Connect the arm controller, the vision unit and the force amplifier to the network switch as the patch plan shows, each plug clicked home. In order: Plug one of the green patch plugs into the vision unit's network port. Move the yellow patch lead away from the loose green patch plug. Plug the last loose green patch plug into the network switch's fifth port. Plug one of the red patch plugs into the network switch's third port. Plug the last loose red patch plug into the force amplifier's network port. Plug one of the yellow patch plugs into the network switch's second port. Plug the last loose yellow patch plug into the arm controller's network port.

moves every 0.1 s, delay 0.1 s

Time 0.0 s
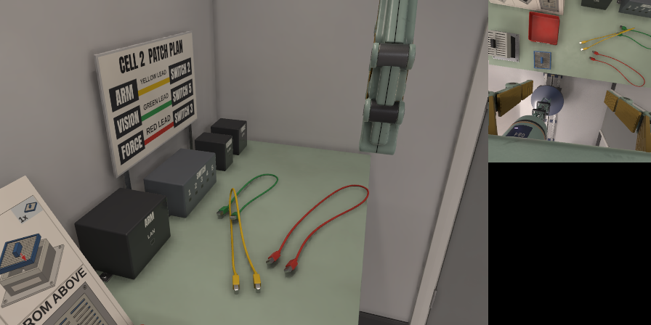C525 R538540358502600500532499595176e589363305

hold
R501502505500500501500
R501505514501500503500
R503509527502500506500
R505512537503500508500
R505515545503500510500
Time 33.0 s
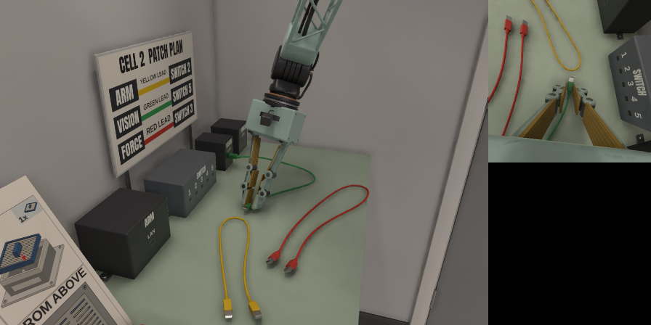C525 R504624458473593475417491555019e551460403

R492469489503500493500
R489471486504500491500
R490476487504500491500
R492485490502500493500
R495491493501500495500
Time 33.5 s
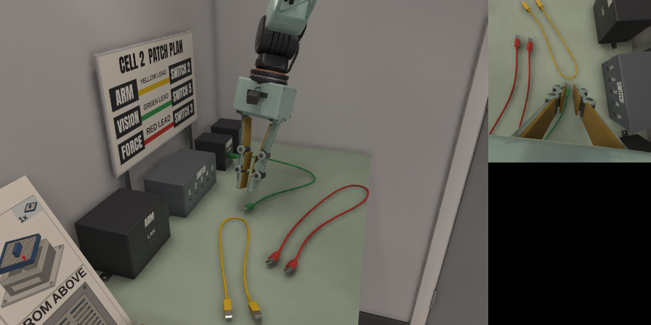C525 R500610453483597481417496556019e546446391

hold
R499500499
hold
hold
hold
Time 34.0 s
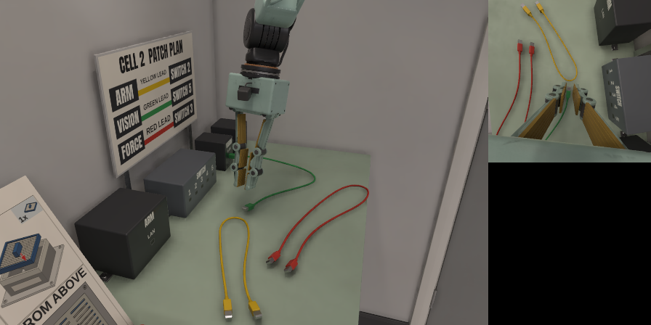C525 R499607451487597482417499556019e544444389

hold
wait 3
R503504504498500502500
R506510509496500504500
R510516515494500506500
R511519515494499508500
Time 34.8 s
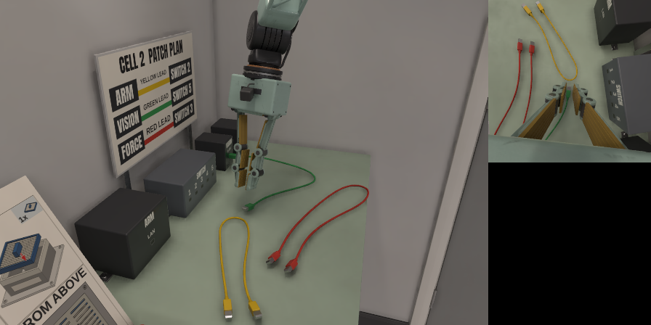C525 R500608452486597480417499555019e545447392

R508520512495499506500
R504520506497500504500
R501517502
R501515501
R500512501
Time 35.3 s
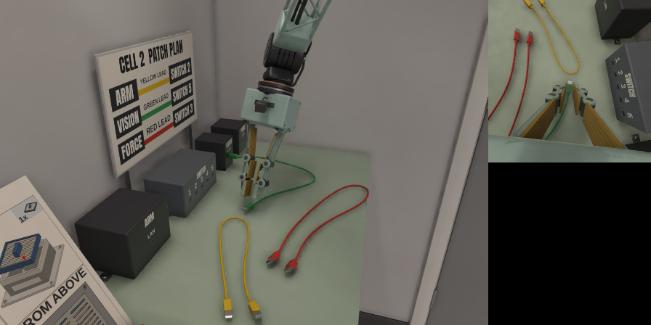C525 R503619457477593471416497555019e549459402

R500511500
R500510500
R500509500
hold
hold
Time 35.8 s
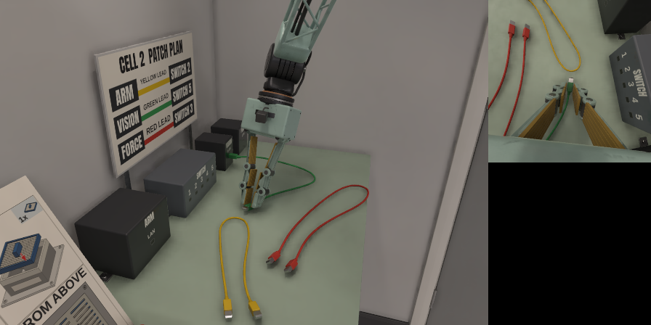C525 R503624458477593472416496555019e549463404

hold
hold
R500492501
R500482500
R496471495503500497500
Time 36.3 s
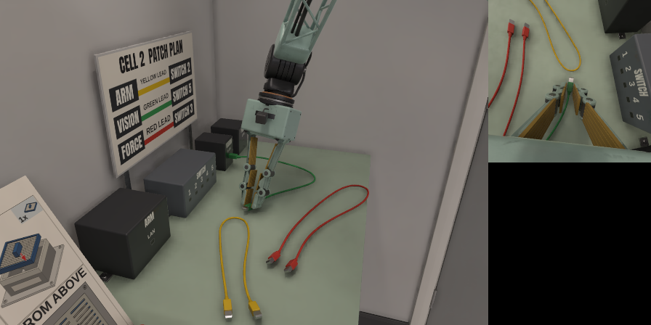C525 R503625458477593472417496555019e549462404

R492468489505500495500
R489469486506500494500
R491476487505500493500
R493485490503500494500
R495491494502500496500
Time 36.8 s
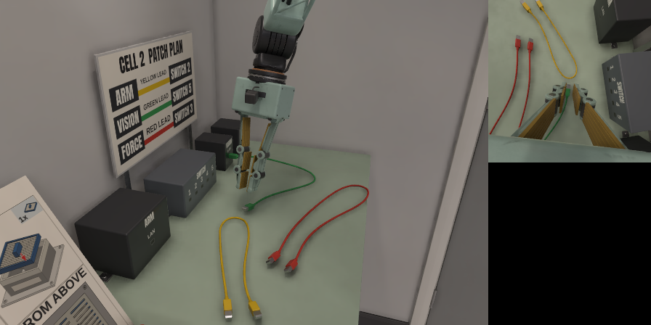C525 R500609453484597480417498555019e545447392

R499497498
hold
hold
hold
hold
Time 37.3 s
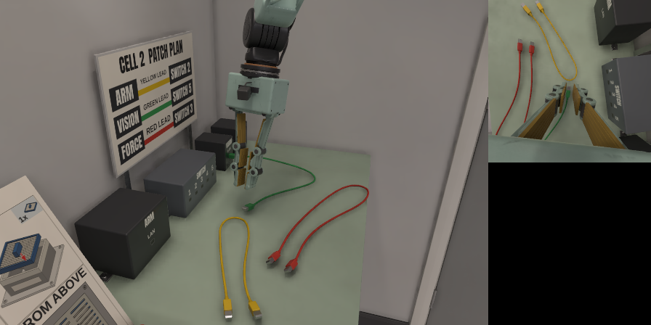C525 R499607451487597482417499555019e544445389

hold
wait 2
R503504503498500502500
R506510507496500504500
R510517513494500507500
R511520514494499508500
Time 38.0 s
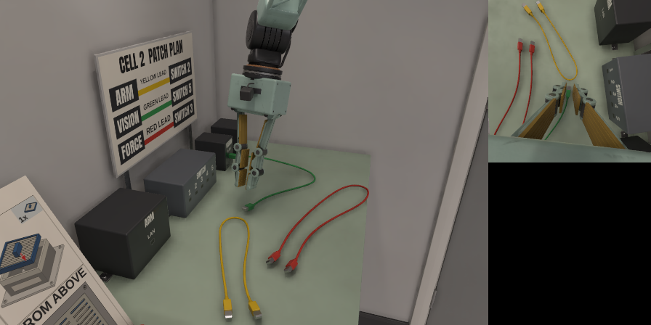C525 R500609453485597479417499555019e545447391

R509521512495500507500
R504521507
R501518502
R501515501
R501512500
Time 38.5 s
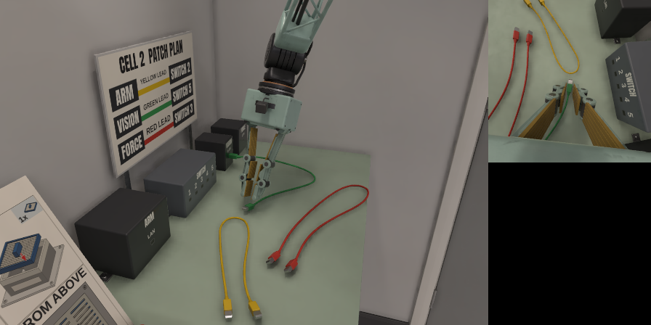C525 R503619457477593472417496555019e550459402

R500510500
R500510500
R500508500
R500505500
hold
